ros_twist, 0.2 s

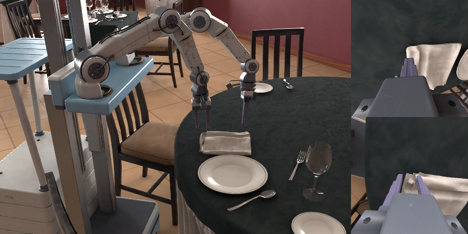R 622 124 33, 4 4 -100, 97 24 5, 34. L 800 174 57, -4 -29 -96, 24 -93 27, 0. Camera 914 -1396 839, -24 87 -44, 97 25 -4

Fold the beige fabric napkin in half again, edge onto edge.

right_twist: {linear: {x: 0.002, y: 0.001, z: -0.050}, angular: {x: 0.00, y: 0.00, z: 0.00}}
right_gripper: {position: 0.034}
left_twist: {linear: {x: 0.000, y: 0.000, z: 0.000}, angular: {x: 0.00, y: 0.00, z: 0.00}}
left_gripper: {position: 0.000}
